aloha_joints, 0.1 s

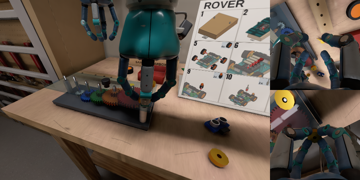R joints 89 7 -71 96 84 -94 -94, 300 87 88, -1 -1 -100, -94 -34 1, 18, tips 0 -16 123, 15 0 123, 0 16 123, -17 0 122. L joints 79 71 -60 112 -81 96 89, 426 284 173, 0 0 -100, 86 50 0, 36, tips 0 25 123, 24 0 123, 0 -25 123, -25 0 123. Torso joints 406. Base. Head 26 33. Camera 157 39 198, 75 37 -55, 44 -90 0
[1.370, 1.243, -1.056, 1.956, -1.416, 1.670, 1.551, 0.29, 0.000, 0.025, 0.123, 0.024, 0.000, 0.123, 0.000, -0.025, 0.123, -0.025, 0.000, 0.123, 1.547, 0.119, -1.238, 1.679, 1.474, -1.633, -1.646, 0.14, 0.000, -0.016, 0.123, 0.015, 0.000, 0.123, 0.000, 0.016, 0.123, -0.017, 0.000, 0.122, 0.406, 0.000, 0.000, 0.000, 0.454, 0.577]

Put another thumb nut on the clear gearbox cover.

[1.370, 1.243, -1.056, 1.956, -1.416, 1.670, 1.552, 0.29, 0.000, 0.025, 0.123, 0.025, 0.000, 0.123, 0.000, -0.025, 0.123, -0.024, 0.000, 0.123, 1.538, 0.112, -1.227, 1.672, 1.465, -1.650, -1.293, 0.03, 0.000, 0.001, 0.113, -0.007, -0.001, 0.109, -0.002, -0.008, 0.109, 0.006, -0.001, 0.109, 0.406, 0.000, 0.000, 0.000, 0.454, 0.577]
